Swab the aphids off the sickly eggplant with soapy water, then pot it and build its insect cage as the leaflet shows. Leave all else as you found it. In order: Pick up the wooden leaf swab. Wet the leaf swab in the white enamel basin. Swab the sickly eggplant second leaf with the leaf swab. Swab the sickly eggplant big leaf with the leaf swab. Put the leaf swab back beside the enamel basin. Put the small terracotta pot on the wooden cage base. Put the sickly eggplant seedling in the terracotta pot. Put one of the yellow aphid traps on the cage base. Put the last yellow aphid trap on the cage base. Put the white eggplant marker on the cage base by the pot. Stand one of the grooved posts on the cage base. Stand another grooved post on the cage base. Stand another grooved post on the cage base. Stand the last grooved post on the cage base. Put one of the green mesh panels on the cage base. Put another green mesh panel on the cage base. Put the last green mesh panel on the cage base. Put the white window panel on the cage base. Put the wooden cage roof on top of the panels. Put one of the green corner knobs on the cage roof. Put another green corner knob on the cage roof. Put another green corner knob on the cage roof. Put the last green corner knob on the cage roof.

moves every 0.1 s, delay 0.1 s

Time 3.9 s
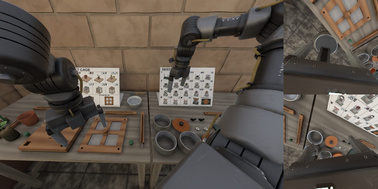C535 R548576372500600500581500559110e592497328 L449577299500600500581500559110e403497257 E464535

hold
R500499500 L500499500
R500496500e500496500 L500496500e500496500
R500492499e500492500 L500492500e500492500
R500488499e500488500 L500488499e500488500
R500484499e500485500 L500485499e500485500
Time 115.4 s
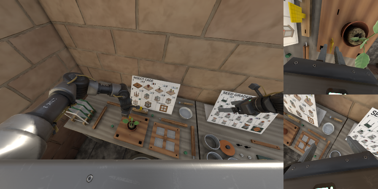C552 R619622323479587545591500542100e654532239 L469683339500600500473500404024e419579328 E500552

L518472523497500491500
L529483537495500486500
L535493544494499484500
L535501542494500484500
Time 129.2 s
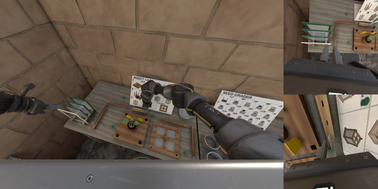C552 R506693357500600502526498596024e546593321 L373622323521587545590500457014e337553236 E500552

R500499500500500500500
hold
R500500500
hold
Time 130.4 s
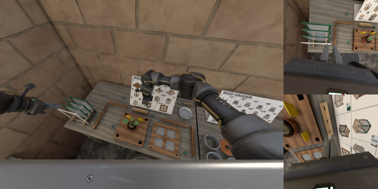C552 R506666358500600502526498596002e555575329 L373622323521587545590500457014e336553235 E500552

R493446487e502445510
R486457472e497450505
R478470459e488461502
R472483452e478471499 Le500501500
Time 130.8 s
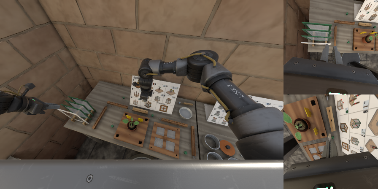C552 R501647348500600502526498596002e554555332 L373621323521587545590500457014e337553235 E500552

R468493450498500500500e471482496
R466498450e469494496 L500500500
R466501449e467503495
R468502448499500500500e466506492
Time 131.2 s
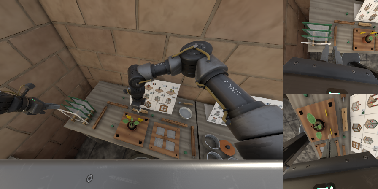C552 R487647328500600501526499596002e542552330 L374622323521587545590500457014e337553236 E500552

R470507447
R470513449
R474525458499500500500
R483542474
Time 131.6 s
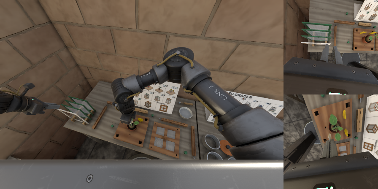C552 R475651308501600500526500596002e527558326 L373621323521587545590500457014e337553236 E500552

R492553488
R499557496
R502552499e502545490
R501543500e506542490
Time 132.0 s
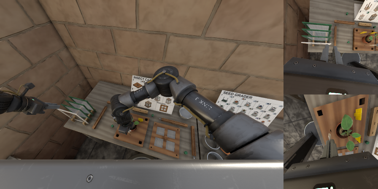C552 R473673304501600499527501596002e524576321 L373621323521587545590500457014e337553235 E500552

R501530500e504529492
R500519500e502516495
R500510500
hold
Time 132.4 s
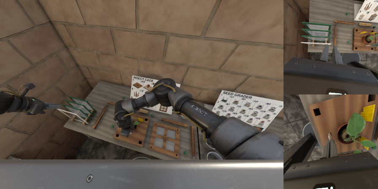C552 R473683304501600500527500596002e524585318 L373622323521587545590500457014e337553236 E500552

hold
hold
hold
R500500500
R500501500
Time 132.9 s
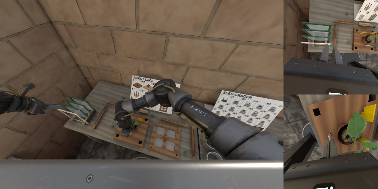C552 R473683304500600500527500596002e524585318 L373622323521587545590500457014e337553236 E500552

R501503500
R501504500500501501500
R501505501e504509498
R501504500e503511497
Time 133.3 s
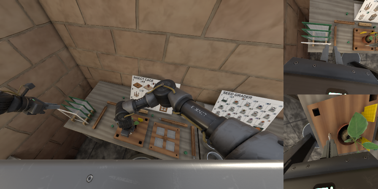C552 R473685304500600499527501596002e525587318 L373622323521587545590500457014e337553235 E500552

R501503500501500500500e503509497
R500502499e501506498
R500502500
R500502500
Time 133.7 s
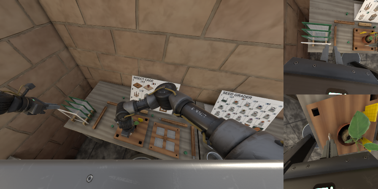C552 R473686304500600500527500596002e526589317 L373622323521587545590500457014e337553236 E500552

R500502500
R500503500
R499504500
R499505500
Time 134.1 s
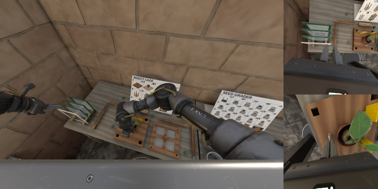C552 R473687304500600500527500596002e526590317 L373622323521587545590500457014e337553236 E500552

R499506500
R500506500
R500505500
R500505501
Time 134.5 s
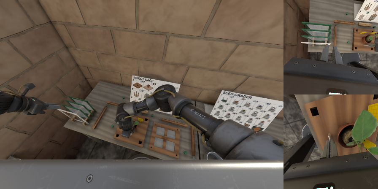C552 R473689304500600500527500596002e526591316 L373622323521587545590500457014e337553236 E500552

R500505501
R500506500
R500506500
hold
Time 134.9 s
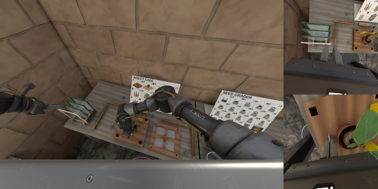C552 R473691305500600500527500596002e525593316 L373622323521587545590500457014e337553236 E500552

R500500500
hold
hold
hold
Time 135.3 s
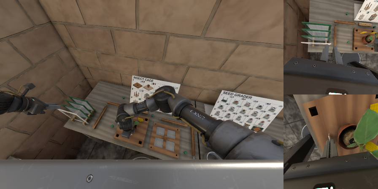C552 R473691304500600500527500596002e526592315 L373622323521587545590500457014e337553235 E500552

hold
hold
R500500500500500500514
R500500500500500500509
hold
